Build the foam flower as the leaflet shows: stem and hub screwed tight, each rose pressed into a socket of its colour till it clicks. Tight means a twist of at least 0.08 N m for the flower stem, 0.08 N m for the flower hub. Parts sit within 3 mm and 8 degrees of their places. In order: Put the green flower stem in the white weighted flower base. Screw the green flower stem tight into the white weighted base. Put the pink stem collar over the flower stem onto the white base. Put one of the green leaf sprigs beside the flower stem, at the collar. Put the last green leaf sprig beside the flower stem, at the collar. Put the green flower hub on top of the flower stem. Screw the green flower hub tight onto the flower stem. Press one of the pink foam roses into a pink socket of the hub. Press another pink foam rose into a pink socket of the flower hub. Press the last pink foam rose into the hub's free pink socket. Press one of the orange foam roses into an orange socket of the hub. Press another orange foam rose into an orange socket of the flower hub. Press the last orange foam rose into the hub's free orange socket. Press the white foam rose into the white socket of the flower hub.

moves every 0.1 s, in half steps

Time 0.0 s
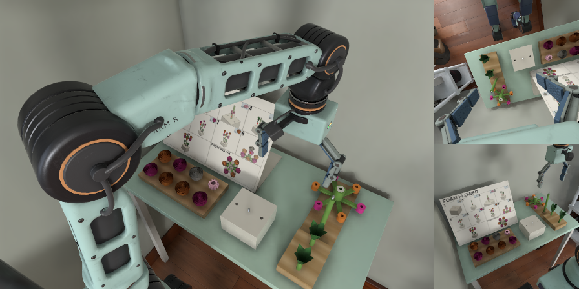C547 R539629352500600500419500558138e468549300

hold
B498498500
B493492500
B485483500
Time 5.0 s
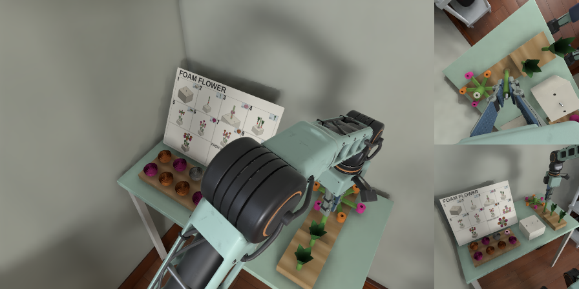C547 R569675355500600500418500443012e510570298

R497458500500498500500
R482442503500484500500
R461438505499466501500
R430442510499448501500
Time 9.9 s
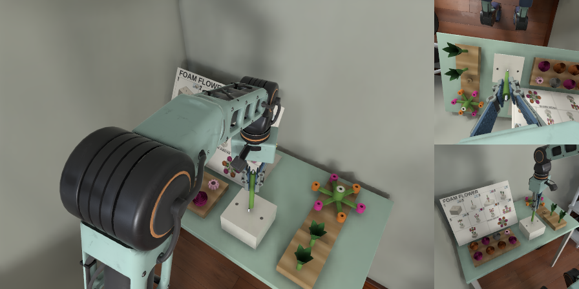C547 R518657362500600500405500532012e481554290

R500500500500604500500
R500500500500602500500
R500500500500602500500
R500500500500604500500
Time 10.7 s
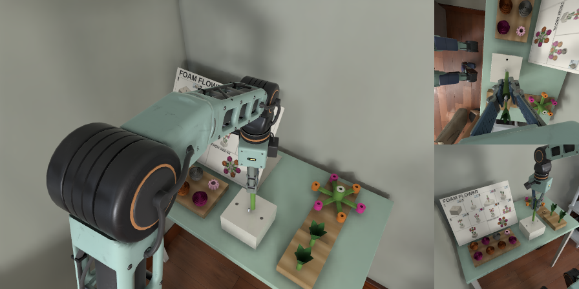C547 R518658362500600500531500595012e478554292

R500500500500604500500
R500500500500604500500
R500500500500604500500
R500500500500604500500
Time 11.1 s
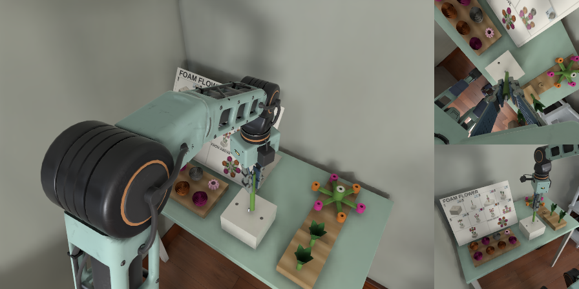C547 R518658362500600500589500546012e476555293

R500500500500600500500
R500500500500592500500
R499500501500574500515
R499500501500544500513
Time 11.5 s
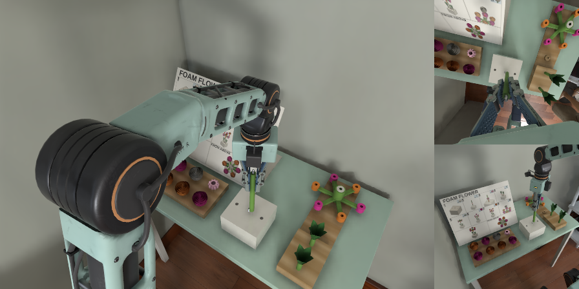C547 R518658362500600500599500486012e474555294

R499500501500518500500
hold
hold
hold
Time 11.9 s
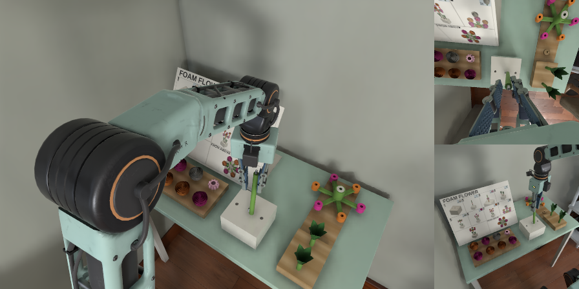C547 R518658363500600500596500473026e474555294

hold
hold
hold
hold
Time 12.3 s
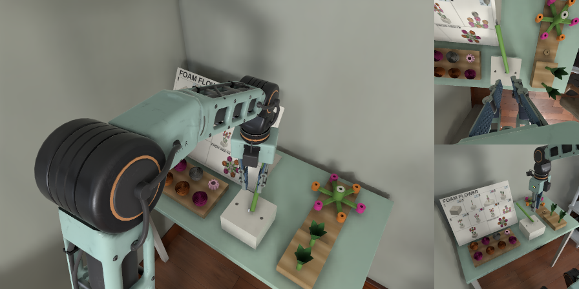C547 R518658363500600500596500473026e474555294

R494502498500470500500
R489502498500438500500
R493500499500416500500
R497500500500402500500
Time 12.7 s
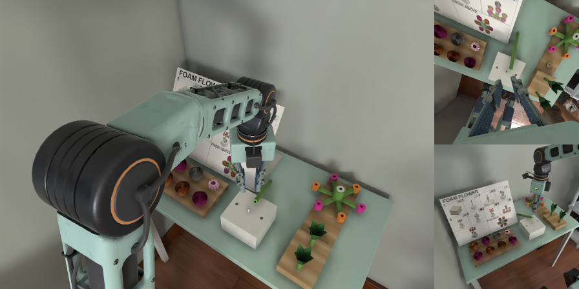C547 R516658362500600500599500513026e474554293

R500500500500398500500
R500500500500396500500
R500500500499398501500
R500502500499396501500
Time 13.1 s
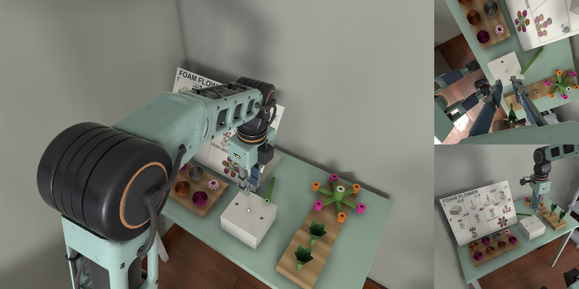C547 R516658362500600500562500578026e476554292

R500502500500396500500
R500500500500396500500
R500498500500398500500
R500500500500398500500
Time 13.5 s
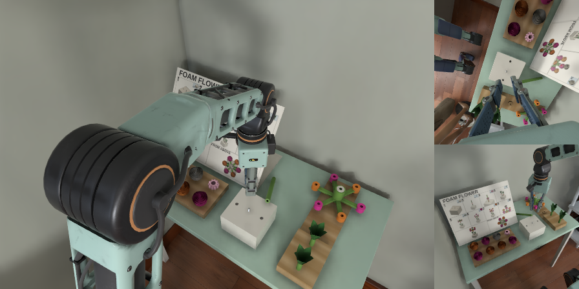C547 R517658362500600500489500599026e478554291

R500500500500396500500
R500500500500396500500
R500500500500396500500
R500500500499396501500
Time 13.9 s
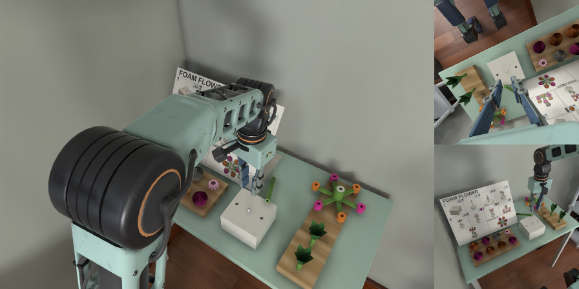C547 R517658362500600500429500570026e480554290

R500500500499398501500
R500502500500398500500
R499500499500396500500
R500500500500396500500
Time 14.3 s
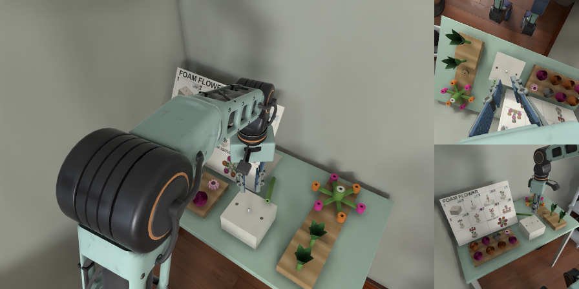C547 R517658362500600500400500490026e481554289

R501500501500396500500
R500500500500398500500
R500500500500398500500
R500500500500396500500
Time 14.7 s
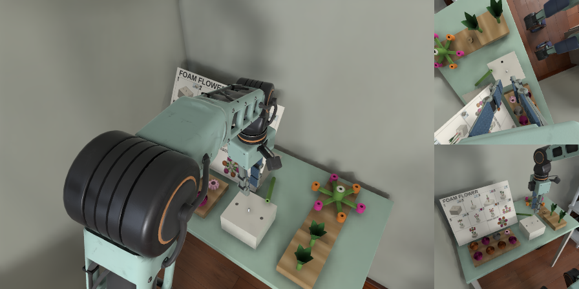C547 R517658363500600500436500424026e483554288

R500500500500396500500
R500500500500398500500
R500500500500410500500
R500500500500426500474
